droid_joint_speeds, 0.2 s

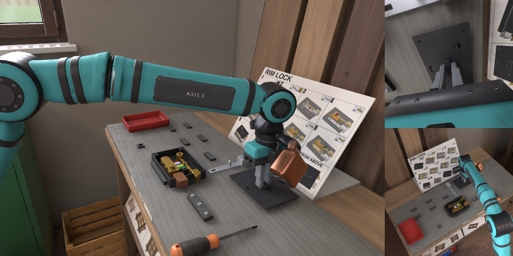R joints 15 26 75 0 79 73, 887 -216 43, 0 0 -100, 100 4 0, 14. Camera 464 -708 478, 37 84 -41, 92 -40 0

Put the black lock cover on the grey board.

[0.00, 0.00, 0.01, 0.00, -0.01, 0.00, 0.74]
